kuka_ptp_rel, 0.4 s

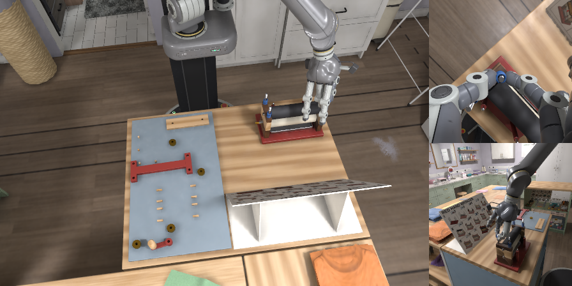R joints -26 25 26 107 -36 37 103, 481 439 186, 26 22 -94, 71 -71 3, 8, tips 0 -16 174, 30 99 175, 0 15 176, -30 98 175. Torso joints 806. Base. Camera 1158 -5 1055, -54 4 -84, 13 99 -4

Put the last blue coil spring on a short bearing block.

PTP_REL {A1 -1.47, A2 1.79, A3 -1.76, A4 0.82, A5 -1.07, A6 -3.02, A7 2.64}
GRIP(0.0)
